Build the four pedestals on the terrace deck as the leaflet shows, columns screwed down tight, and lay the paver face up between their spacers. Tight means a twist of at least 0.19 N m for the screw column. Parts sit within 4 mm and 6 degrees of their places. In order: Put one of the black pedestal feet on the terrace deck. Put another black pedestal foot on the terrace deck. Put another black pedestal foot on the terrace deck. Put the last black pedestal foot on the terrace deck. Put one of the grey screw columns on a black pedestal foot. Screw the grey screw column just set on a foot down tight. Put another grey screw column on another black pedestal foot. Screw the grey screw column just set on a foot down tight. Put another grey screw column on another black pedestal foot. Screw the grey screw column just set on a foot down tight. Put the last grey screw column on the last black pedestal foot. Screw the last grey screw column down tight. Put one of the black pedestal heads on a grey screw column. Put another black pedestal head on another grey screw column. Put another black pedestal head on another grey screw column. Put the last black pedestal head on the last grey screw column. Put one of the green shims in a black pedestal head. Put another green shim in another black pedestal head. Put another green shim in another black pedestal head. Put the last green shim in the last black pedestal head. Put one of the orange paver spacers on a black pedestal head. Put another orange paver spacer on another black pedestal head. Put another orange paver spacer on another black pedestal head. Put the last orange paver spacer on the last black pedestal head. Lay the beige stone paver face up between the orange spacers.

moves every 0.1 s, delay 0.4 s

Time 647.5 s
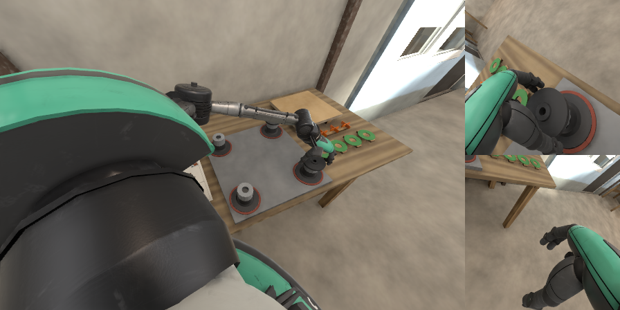C550 R624590225500600501547499588084t515497624i524596625m506596625r490540566l478539559e575513134 L575623348499600502400499498096t514508624i524397625m507397625r490458558l478459553e470554348 E552548

L500496500
L500492500r500500502l500500502
L500487501
L499481501499500500500
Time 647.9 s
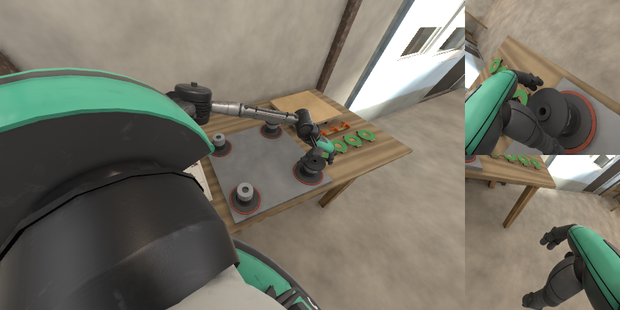C550 R624590225500600501547499588084t515497624i524596625m506596625r490540566l478539559e575513134 L575623348499600502400499498096t515512623i524394624m507394625r490459564l478460557e470554348 E552548

L499474500
L498469501499500499500e494486505
L495465504499499499500
L491465507499497500500
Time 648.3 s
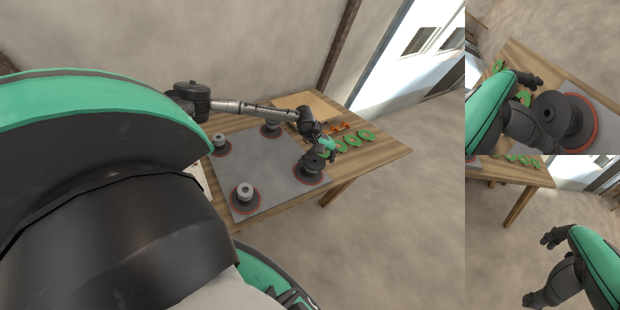C550 R624590225500600501547499588084t515497624i524596625m506596625r490540566l478539559e575513134 L575619349499600502400499498096t515512623i524394624m507394625r490459566l478461559e469553349 E552548

L485470510499494500500
L479479514499492500500
L472487520499490500500
L467492524500488500500
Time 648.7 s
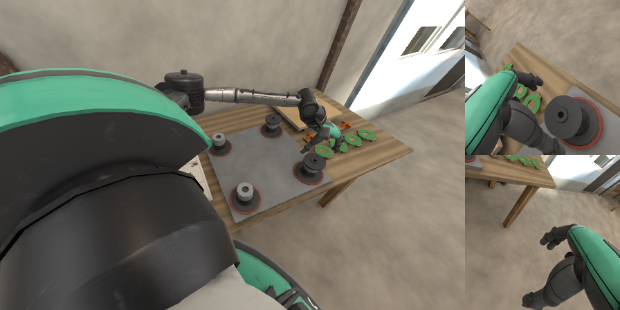C550 R624590225500600501547499588084t515497624i524596625m506596625r490540566l478539559e575513134 L574605350500600501400500497096t515512623i524394624m507394625r490459566l478460559e466547350 E552548

L464495527500486501500
L463495528500486501500
L462495528500486500500
L462495527500486500500
